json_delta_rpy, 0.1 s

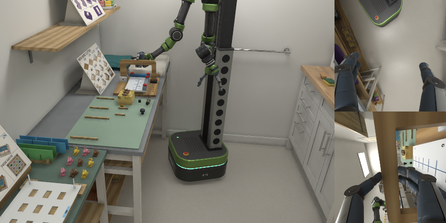R 530 -39 177, 39 92 0, -2 1 -100, 28, tips 0 -23 145, 12 22 145, -12 22 146. L 137 487 168, 0 -6 -100, -78 62 -4, 126, tips 0 75 145, 12 -74 147, -12 -74 147. Base. Camera 859 2251 949, -22 -86 -46, -97 23 3

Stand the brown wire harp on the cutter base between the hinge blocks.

{"right": {"position": {"x": 0.3, "y": 0.5, "z": -0.2}, "grip": 0.10}}
